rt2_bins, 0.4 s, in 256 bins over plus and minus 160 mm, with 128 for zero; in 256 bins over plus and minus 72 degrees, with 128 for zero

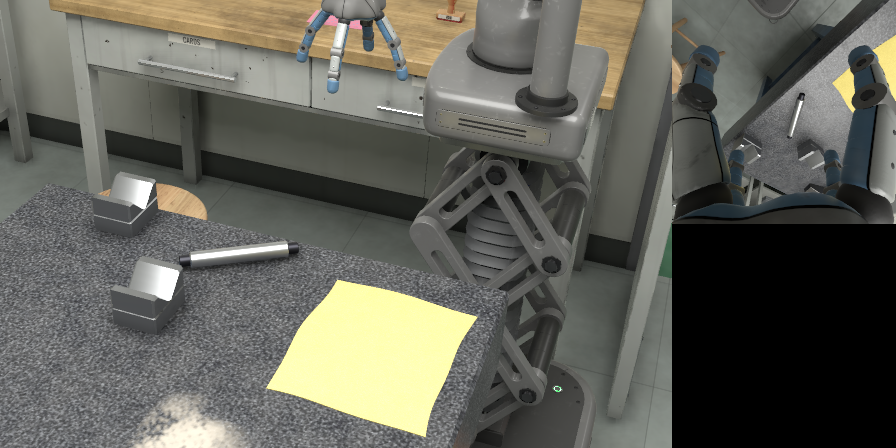R 195 278 1081, 0 0 -100, 0 100 0, 126, tips 0 -73 123, 72 0 123, 0 72 123, -72 0 123. Camera -209 1466 1650, 28 -79 -55, -94 -35 3

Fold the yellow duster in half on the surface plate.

0 128 128 93 128 128 128 0 128 128 128 128 128 128 128 128 128 128 128 128
